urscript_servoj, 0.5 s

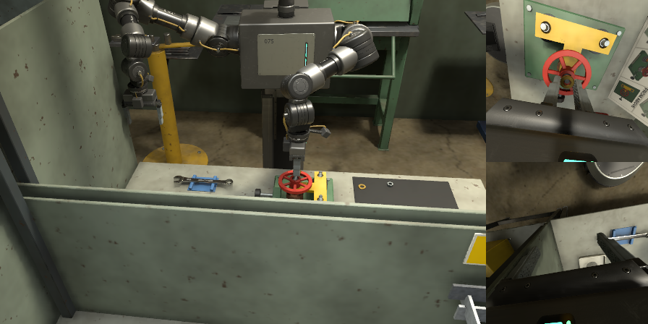R joints -14 120 4 121 -65 18 130, 362 -520 204, 0 0 -100, 0 100 0, 110. L joints 108 -3 -117 69 -71 26 68, 594 36 165, 0 0 -100, 100 -7 0, 26. Torso joints 730. Camera 1691 -21 1019, -80 -8 -60, -7 100 -4
servoj([-0.2487, 2.0892, 0.0669, 2.1085, -1.1257, 0.3214, 2.2656]) # right
rq_move(0) # right
servoj([1.8832, -0.0473, -2.0341, 1.1977, -1.2323, 0.4602, 1.1822]) # left
rq_move(195) # left
set_torso([0.730])

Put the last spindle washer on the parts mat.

servoj([-0.2477, 2.0880, 0.0656, 2.1078, -1.1260, 0.3211, 2.2640]) # right
servoj([1.9675, 0.2585, -2.0135, 1.5594, -1.2402, 0.3846, 1.2108]) # left
rq_move(254) # left
